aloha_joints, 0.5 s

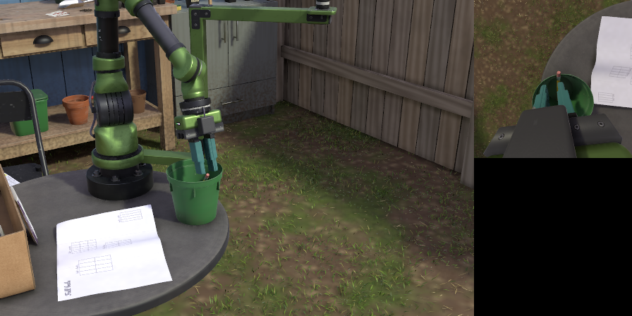R joints -33 -8 34 138 -13 39 15, 132 270 136, 21 20 -96, 69 -72 0, 20. Camera 1280 587 674, -90 -19 -40, -21 98 -1
[-0.578, -0.147, 0.585, 2.406, -0.233, 0.685, 0.268, 0.22]

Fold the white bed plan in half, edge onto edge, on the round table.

[-0.497, -0.229, 0.545, 2.274, -0.245, 0.978, 0.353, 0.22]
